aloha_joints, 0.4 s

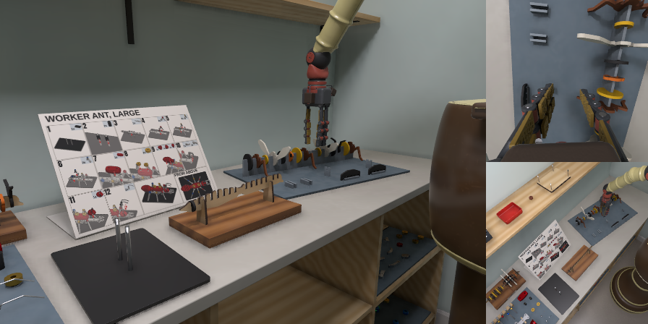R joints -15 26 44 74 1 36 -94, 618 156 135, 0 1 -100, 95 30 0, 46. Torso joints 352. Base. Camera -431 849 338, 90 -36 -23, -37 -93 0
[-0.254, 0.454, 0.763, 1.285, 0.018, 0.634, -1.636, 0.35, 0.352, 0.000, 0.000, 0.000]

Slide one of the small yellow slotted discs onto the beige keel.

[-0.153, 0.586, 0.687, 1.145, 0.011, 0.719, -1.659, 0.35, 0.352, 0.000, 0.000, 0.000]
